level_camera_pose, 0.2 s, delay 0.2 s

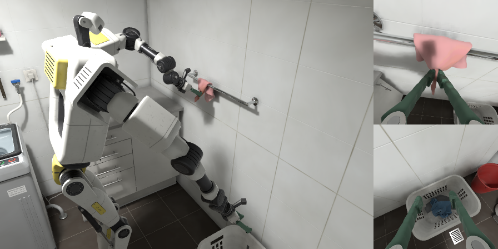R 310 1132 1002, 62 77 18, 28 0 -96, 74. L 84 667 1636, 69 57 45, 54 1 -84, 4. Camera 1776, 0 48 88, 100 -1 0
R577783500562577518528500404074 L521667659569557545554501416004

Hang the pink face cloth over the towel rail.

L520669658569557544554500416044
